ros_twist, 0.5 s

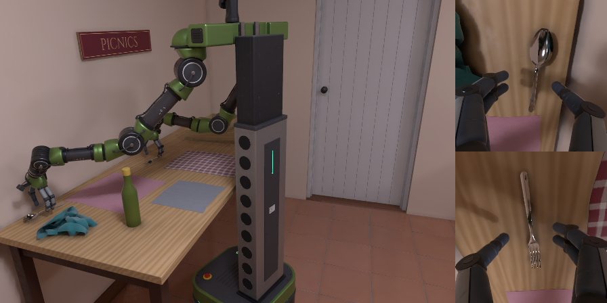R 613 66 44, 0 0 -100, -95 -32 0, 71, tips 0 -45 146, 12 42 147, -12 43 147. L 482 751 47, 0 0 -100, 98 21 0, 70, tips 0 43 146, 12 -44 147, -12 -45 147. Base. Camera -963 1207 726, 62 -71 -34, -76 -65 -3

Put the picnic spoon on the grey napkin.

right_twist: {linear: {x: 0.001, y: 0.001, z: -0.011}, angular: {x: 0.00, y: 0.00, z: 0.00}}
right_gripper: {position: 0.030}
right_thumb: {thumb_x: 0.000, thumb_y: 0.037, thumb_z: 0.000}
right_index: {index_x: 0.000, index_y: -0.036, index_z: 0.000}
right_middle: {middle_x: 0.000, middle_y: -0.035, middle_z: 0.000}
left_twist: {linear: {x: 0.014, y: 0.005, z: -0.017}, angular: {x: 0.00, y: 0.00, z: -0.01}}
left_gripper: {position: 0.028}
left_thumb: {thumb_x: 0.000, thumb_y: -0.036, thumb_z: 0.000}
left_index: {index_x: 0.000, index_y: 0.037, index_z: 0.000}
left_middle: {middle_x: 0.000, middle_y: 0.036, middle_z: 0.000}
cmd_vel: {linear: {x: 0.000, y: 0.000}, angular: {z: 0.000}}
